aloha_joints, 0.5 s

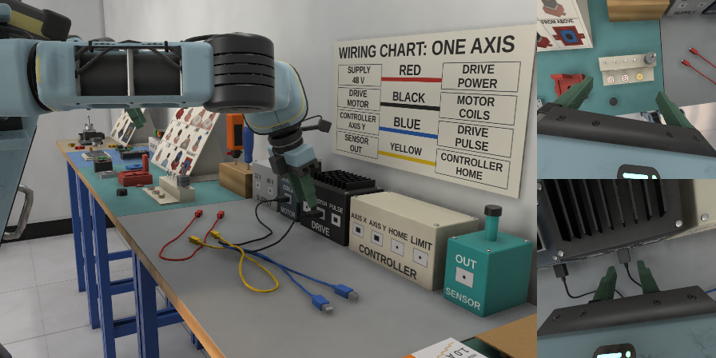R joints 113 29 -102 87 73 -68 64, 613 -148 89, 35 0 -94, -1 -100 0, 37. L joints 117 91 -84 131 -92 77 -157, 403 384 213, 40 -13 -91, -31 -95 0, 110. Torso joints 453. Base. Camera 78 -989 350, 46 86 -22, 88 -47 0
[2.049, 1.589, -1.466, 2.288, -1.599, 1.336, -2.738, 1.00, 1.966, 0.501, -1.787, 1.516, 1.282, -1.195, 1.110, 0.34, 0.453, 0.000, 0.000, 0.000]

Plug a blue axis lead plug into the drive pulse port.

[2.046, 1.589, -1.470, 2.288, -1.602, 1.334, -2.738, 1.00, 2.029, 0.641, -1.784, 1.698, 1.273, -1.337, 1.421, 0.32, 0.455, 0.000, 0.000, 0.000]
